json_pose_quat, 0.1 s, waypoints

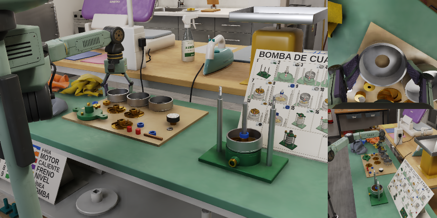R 815 269 38, 0 0 -100, 48 -88 0, 95. Base. Camera -210 -719 495, 75 55 -36, 58 -81 -4
{"arm": {"position": [0.815, 0.269, 0.038], "rotation": [0.002, -0.969, -0.248, 0.001], "gripper": 0.095}, "base": [0.000, 0.000, 0.000]}

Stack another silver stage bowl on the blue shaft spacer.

{"arm": {"position": [0.815, 0.268, 0.072], "gripper": 0.084}, "base": [0.001, 0.000, 0.000]}
